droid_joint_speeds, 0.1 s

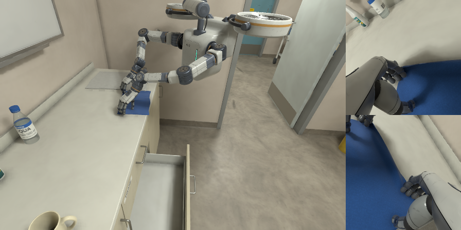R joints 91 70 -123 117 -148 47 -100, 432 -261 916, 1 0 -100, 100 -6 1, 51, tips 14 14 124, 21 80 125, 4 80 125, -12 80 122, -27 82 110. L joints 73 1 -94 60 41 -60 70, 563 -71 916, 2 -1 -100, -100 8 -2, 51, tips 15 -14 124, 21 -80 125, 4 -80 125, -12 -81 121, -28 -83 109. Torso joints 645. Camera 987 816 1570, -55 -60 -59, -75 66 4

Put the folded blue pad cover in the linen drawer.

[0.00, 0.00, 0.00, 0.00, 0.00, 0.00, 0.00, 0.48, 0.005, 0.021, -0.001, 0.000, -0.018, 0.000, 0.000, -0.026, 0.000, 0.000, -0.020, 0.000, 0.000, -0.016, 0.000, 0.00, 0.00, 0.00, 0.00, 0.00, 0.00, 0.00, 0.48, 0.008, -0.020, -0.001, 0.000, 0.018, 0.000, 0.000, 0.016, -0.001, 0.000, 0.026, 0.000, -0.001, 0.018, 0.000, 0.000]
